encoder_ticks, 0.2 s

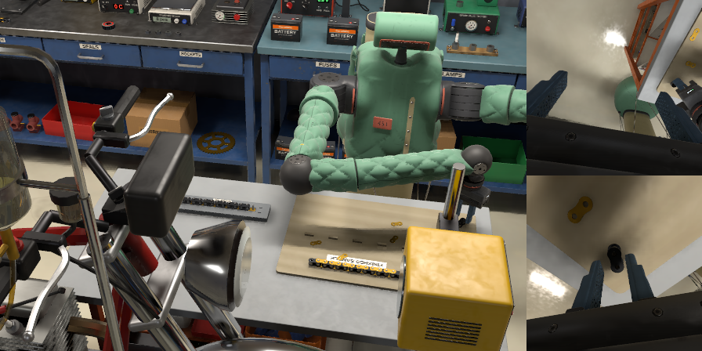R joints 93 10 -82 108 -84 97 -45, 582 196 44, 0 0 -100, -60 -80 0, 28. L joints 116 65 -83 106 110 -115 46, 647 427 279, 0 0 -100, 0 -100 0, 110. Torso joints 482. Base. Camera 2142 -201 1342, -79 -11 -60, -12 99 -1
3112,2165,1119,3277,1088,3156,1540,28,3363,2792,1105,3257,3298,736,2571,110,482,0,0,2048

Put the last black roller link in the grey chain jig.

3111,2165,1118,3278,1087,3155,1541,28,3363,2792,1105,3257,3298,736,2571,110,482,0,0,2048
